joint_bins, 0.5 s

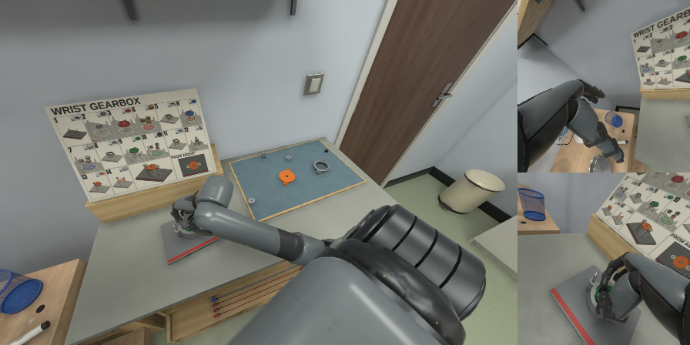R joints 5 21 -32 128 14 -78 34, 480 -48 82, -3 26 -97, 97 25 4, 3, tips 17 31 108, 25 57 110, 6 45 63, -14 42 56. L joints 89 87 -48 111 -96 103 -115, 480 218 432, 0 0 -100, -92 -40 0, 96, tips 17 13 122, 29 -106 123, 6 -107 125, -18 -107 121. Torso joints 724. Base. Head -38 45. Camera 114 -50 602, 55 -44 -71, -62 -78 0

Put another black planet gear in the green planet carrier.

126 128 127 125 127 133 127 0 128 128 128 128 128 128 128 128 128 128 128 128 128 128 128 128 128 128 128 255 128 128 128 128 128 128 128 128 128 128 128 128 128 128 128 128 128 128
